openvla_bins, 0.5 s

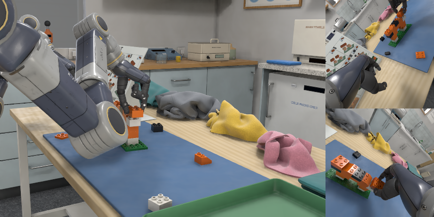R -78 0 1002, -1 98 21, 92 -8 39, 15, tips 14 26 125, 15 68 126, 6 45 63, -10 42 56, -22 42 51. L -334 -59 1237, -2 98 21, -100 -1 0, 25, tips 15 -19 124, 15 -75 125, 6 -44 74, -10 -40 66, -21 -39 59. Base. Camera 338, 2 -98 -22

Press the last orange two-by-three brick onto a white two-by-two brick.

127 130 130 128 128 128 0 128 128 128 128 128 128 128 128 128 128 128 128 128 128 128 128 128 128 128 128 128 67 128 128 128 128 128 128 128 128 128 128 128 128 128 128 128 128 128 128
